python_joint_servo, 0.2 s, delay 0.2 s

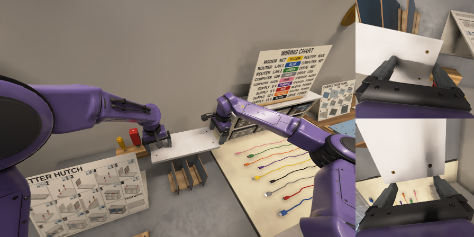R joints 96 53 85 97 59 109 -91, 531 -251 210, 0 1 -100, 99 17 0, 94. L joints 151 -11 21 102 18 -51 43, 477 52 217, 2 -10 -99, -17 98 -10, 94. Torso joints 785. Base. Head -5 42. Camera 134 -8 707, 74 -6 -67, -9 -100 0
right.servo_j([1.680, 0.927, 1.485, 1.686, 1.030, 1.894, -1.595])
right.gripper.move(0.094)
left.servo_j([2.629, -0.186, 0.364, 1.786, 0.322, -0.882, 0.748])
left.gripper.move(0.094)
torso.move(0.785)
base.move(0.000, 0.000, 0.000)
head.move(-0.086, 0.734)

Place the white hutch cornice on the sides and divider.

right.servo_j([1.684, 0.999, 1.496, 1.810, 1.049, 1.894, -1.544])
left.servo_j([2.693, -0.171, 0.409, 1.883, 0.333, -0.830, 0.744])
left.gripper.move(0.093)
base.move(0.000, 0.000, 0.001)
